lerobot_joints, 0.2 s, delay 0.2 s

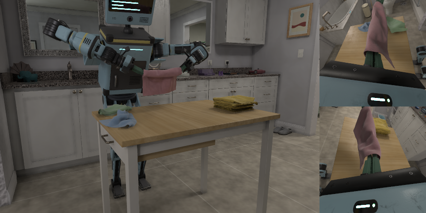R joints 139 46 -128 120 165 -6 74, 482 -53 984, 24 85 -47, 89 0 46, 2. L joints 126 70 -112 116 143 -30 83, 482 183 983, 24 -85 -47, -89 0 -46, 3. Torso joints 409. Base. Camera 1614 -535 1017, -87 45 -18, 46 89 -1
{"right_j1.pos": 138.5, "right_j2.pos": 45.8, "right_j3.pos": -128.3, "right_j4.pos": 119.6, "right_j5.pos": 164.9, "right_j6.pos": -6.0, "right_j7.pos": 74.1, "right_grip.pos": 2, "left_j1.pos": 125.9, "left_j2.pos": 69.6, "left_j3.pos": -112.2, "left_j4.pos": 116.2, "left_j5.pos": 142.8, "left_j6.pos": -29.9, "left_j7.pos": 82.9, "left_grip.pos": 3, "t1.pos": 409.0, "forward.pos": 0.0, "left.pos": 0.0, "turn_left.pos": 0.0}

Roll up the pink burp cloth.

{"right_j1.pos": 135.6, "right_j2.pos": 40.3, "right_j3.pos": -125.0, "right_j4.pos": 109.6, "right_j5.pos": 163.2, "right_j6.pos": -18.8, "right_j7.pos": 91.1, "right_grip.pos": 0, "left_j1.pos": 124.4, "left_j2.pos": 65.6, "left_j3.pos": -109.8, "left_j4.pos": 106.2, "left_j5.pos": 146.9, "left_j6.pos": -43.3, "left_j7.pos": 92.2, "left_grip.pos": 5, "t1.pos": 407.2, "forward.pos": 0.0, "left.pos": 0.1, "turn_left.pos": 0.0}
